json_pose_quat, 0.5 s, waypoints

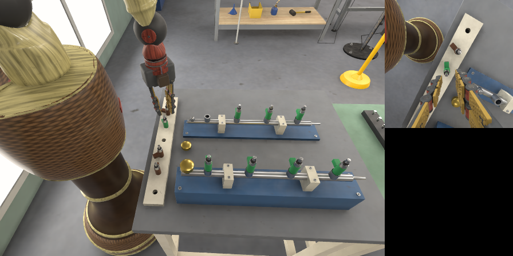R 350 -92 114, 0 0 -100, 99 16 0, 30. Base. Camera 286 -631 631, 19 62 -76, 95 -32 -2
{"arm": {"position": [0.350, -0.092, 0.114], "rotation": [0.001, 0.649, 0.761, 0.001], "gripper": 0.030}, "base": [0.000, 0.000, 0.000]}

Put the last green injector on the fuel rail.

{"arm": {"position": [0.345, -0.092, 0.061], "rotation": [-0.002, 0.646, 0.763, 0.000]}}
